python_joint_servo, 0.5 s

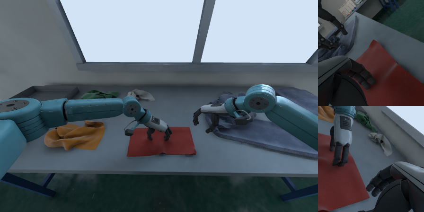R joints 66 57 -48 116 79 -69 13, 501 -192 94, -12 13 -98, 77 64 0, 42, tips 15 19 124, 21 75 125, 4 75 125. L joints 97 27 -99 94 101 -43 -29, 492 -1 16, 0 -2 -100, -3 100 -2, 55, tips 15 -8 123, 21 -77 125, 4 -77 125. Torso joints 205. Base. Head 0 40. Camera 198 0 468, 77 0 -64, 0 -100 0
right.servo_j([1.151, 0.994, -0.831, 2.017, 1.377, -1.207, 0.230])
right.gripper.move(0.042)
right.move_thumb(0.015, 0.019, 0.124)
right.move_index(0.021, 0.075, 0.125)
right.move_middle(0.004, 0.075, 0.125)
left.servo_j([1.691, 0.465, -1.736, 1.646, 1.771, -0.758, -0.498])
left.gripper.move(0.055)
left.move_thumb(0.015, -0.008, 0.123)
left.move_index(0.021, -0.077, 0.125)
left.move_middle(0.004, -0.077, 0.125)
torso.move(0.205)
base.move(0.000, 0.000, 0.000)
head.move(0.000, 0.699)

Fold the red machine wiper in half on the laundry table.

right.move_thumb(0.015, 0.018, 0.124)
left.servo_j([1.758, 0.453, -1.724, 1.664, 1.809, -0.786, -0.459])
left.gripper.move(0.052)
left.move_thumb(0.015, -0.013, 0.125)
left.move_index(0.021, -0.080, 0.125)
left.move_middle(0.004, -0.081, 0.125)
